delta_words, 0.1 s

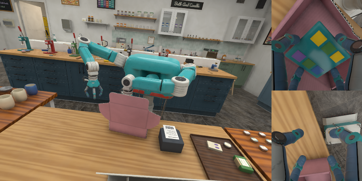R -269 431 806, 0 100 0, 93 -1 36, 66, tips 0 -40 123, 39 0 123, 0 40 123, -40 0 123. L -18 464 686, 0 100 0, 20 0 98, 85, tips 0 51 124, 48 0 123, 0 -47 123, -51 0 123. Base. Camera 1387, 4 41 91, 100 -9 0

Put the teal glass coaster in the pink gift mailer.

R right 0t500500500i500500500m500499500r501500500 L left 7 tipaway 0 close 15t500491500i485500499m502515499r516500500 B500500500
